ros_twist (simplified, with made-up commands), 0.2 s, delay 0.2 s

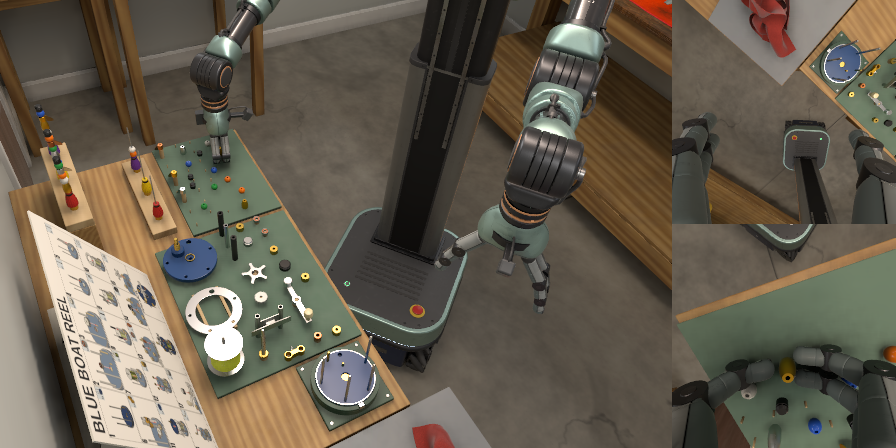R 317 -435 0, 0 1 -100, 80 60 0, 16, tips 0 -17 129, 12 16 130, -12 16 130. L 657 237 311, 0 0 -100, 0 -100 0, 126, tips 0 75 145, 12 -74 147, -12 -74 147. Base. Camera 1242 185 1007, -63 -21 -75, -39 92 7

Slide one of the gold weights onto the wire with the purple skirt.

right_twist: {linear: {x: 0.000, y: 0.000, z: 0.000}, angular: {x: 0.00, y: 0.00, z: 0.00}}
right_gripper: {position: 0.007}
right_thumb: {thumb_x: 0.000, thumb_y: 0.013, thumb_z: 0.000}
right_index: {index_x: 0.000, index_y: -0.010, index_z: 0.000}
right_middle: {middle_x: 0.000, middle_y: -0.013, middle_z: 0.000}
left_twist: {linear: {x: 0.000, y: 0.000, z: 0.000}, angular: {x: 0.00, y: 0.00, z: 0.00}}
left_gripper: {position: 0.126}
left_thumb: {thumb_x: 0.000, thumb_y: 0.000, thumb_z: 0.000}
left_index: {index_x: 0.000, index_y: 0.000, index_z: 0.000}
left_middle: {middle_x: 0.000, middle_y: 0.000, middle_z: 0.000}
cmd_vel: {linear: {x: 0.000, y: 0.000}, angular: {z: 0.00}}
